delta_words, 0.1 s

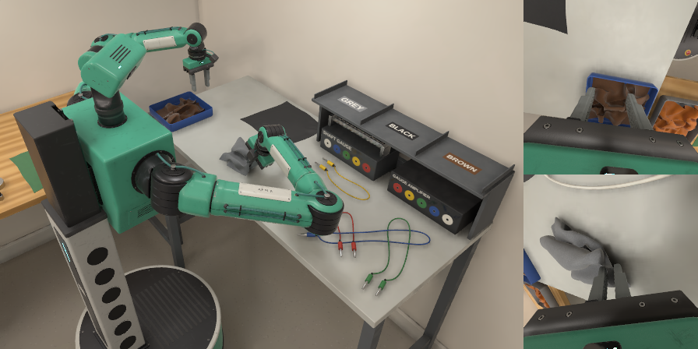R -38 1021 1292, -33 85 40, 52 52 -68, 12. L -245 877 1609, 0 100 0, -77 0 -64, 51. Base. Camera 1891, 0 64 77, 100 0 0

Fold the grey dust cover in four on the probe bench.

R right 11 down 4 near 12 tipaway 0 close 5 L down 1 B500500500
